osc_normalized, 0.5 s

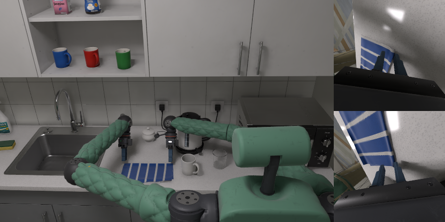R 729 346 948, -50 0 -87, 87 0 -50, 25. L 729 614 949, -49 0 -87, 87 0 -49, 25. Camera -633 254 2027, 87 7 -49, 6 -100 -3

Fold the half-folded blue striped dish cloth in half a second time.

[-0.017, -0.003, 0.080, -0.007, -0.512, 0.001, 0.41, -0.013, 0.000, 0.075, 0.012, -0.504, -0.001, 0.41]
